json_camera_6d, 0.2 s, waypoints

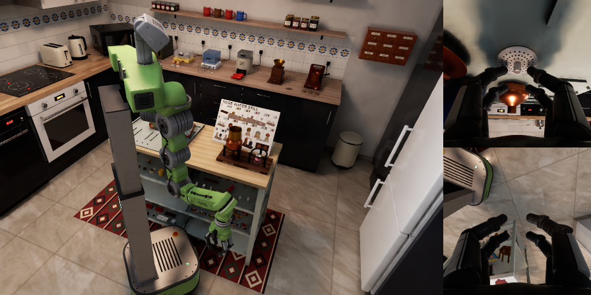R -17 431 1192, -12 85 51, 78 40 -48, 31, tips 18 -24 147, 18 23 146, -18 24 147, -18 -24 146. L -401 -153 2036, -55 59 59, -27 54 -80, 31, tips 19 23 147, 18 -24 147, -18 -24 147, -18 24 147. Base. Camera 1109, 6 -82 -58
{"right": {"position": [-0.017, 0.431, 1.192], "rotation": [0.614, -0.338, 0.713, 0.780, 0.398, -0.483], "gripper": 0.031, "thumb": [0.018, -0.024, 0.147], "index": [0.018, 0.023, 0.146], "middle": [-0.018, 0.024, 0.147], "ring": [-0.018, -0.024, 0.146]}, "left": {"position": [-0.401, -0.153, 2.036], "rotation": [0.788, 0.600, 0.138, -0.272, 0.541, -0.796], "gripper": 0.031, "thumb": [0.019, 0.023, 0.147], "index": [0.018, -0.024, 0.147], "middle": [-0.018, -0.024, 0.147], "ring": [-0.018, 0.024, 0.147]}, "base": [0.000, 0.000, 0.000]}

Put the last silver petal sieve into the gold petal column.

{"right": {"position": [-0.016, 0.431, 1.192], "rotation": [0.618, -0.338, 0.710, 0.777, 0.400, -0.486], "gripper": 0.031, "thumb": [0.018, -0.022, 0.146], "index": [0.018, 0.023, 0.146], "middle": [-0.018, 0.023, 0.146], "ring": [-0.018, -0.024, 0.146]}, "left": {"position": [-0.401, -0.153, 2.036], "rotation": [0.795, 0.592, 0.130, -0.273, 0.541, -0.796], "gripper": 0.016, "thumb": [0.019, 0.013, 0.147], "index": [0.018, -0.016, 0.147], "middle": [-0.018, -0.016, 0.147], "ring": [-0.018, 0.016, 0.147]}, "base": [0.000, 0.000, 0.000]}
